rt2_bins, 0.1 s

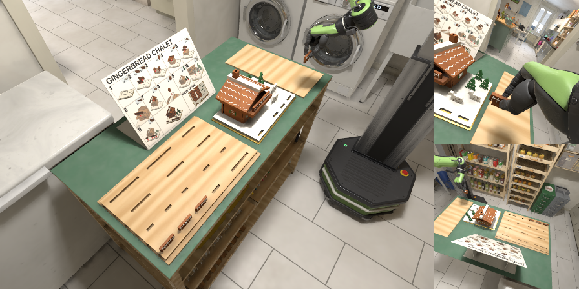R 339 -476 205, 17 -17 -97, -2 -99 17, 0, tips 16 37 124, 17 55 126, 6 45 63, -10 43 56. Base. Camera 1330 -193 836, -50 -37 -78, -59 80 -1

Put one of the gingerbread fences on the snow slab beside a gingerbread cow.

0 129 128 127 129 130 128 255 128 128 128 128 128 128 128 128 128 128 128 128 128 128 128
